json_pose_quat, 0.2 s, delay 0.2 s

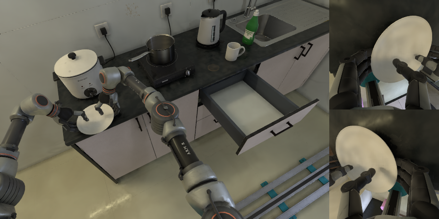R 759 -81 890, 3 37 -93, 1 -93 -37, 41, tips 0 -30 145, 23 29 147, 0 29 147, -23 29 147. L 759 61 891, 3 -38 -93, -1 -93 38, 41, tips 0 30 145, 23 -28 147, 0 -29 147, -23 -29 147. Base. Camera 93 -172 1605, 58 -20 -79, -44 -89 -9
{"right": {"position": [0.759, -0.081, 0.890], "rotation": [0.190, -0.982, -0.001, -0.017], "gripper": 0.041, "thumb": [0.000, -0.030, 0.145], "index": [0.023, 0.029, 0.147], "middle": [0.000, 0.029, 0.147], "ring": [-0.023, 0.029, 0.147]}, "left": {"position": [0.759, 0.061, 0.891], "rotation": [0.192, 0.981, -0.003, 0.017], "gripper": 0.041, "thumb": [0.000, 0.030, 0.145], "index": [0.023, -0.028, 0.147], "middle": [0.000, -0.029, 0.147], "ring": [-0.023, -0.029, 0.147]}, "base": [0.000, 0.000, 0.000]}

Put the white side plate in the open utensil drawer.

{"right": {"position": [0.752, -0.080, 0.902], "gripper": 0.025, "index": [0.023, 0.028, 0.147], "middle": [0.000, 0.022, 0.146], "ring": [-0.023, 0.028, 0.147]}, "left": {"position": [0.751, 0.060, 0.902], "gripper": 0.025, "index": [0.023, -0.028, 0.146], "middle": [0.000, -0.023, 0.145], "ring": [-0.023, -0.028, 0.146]}}
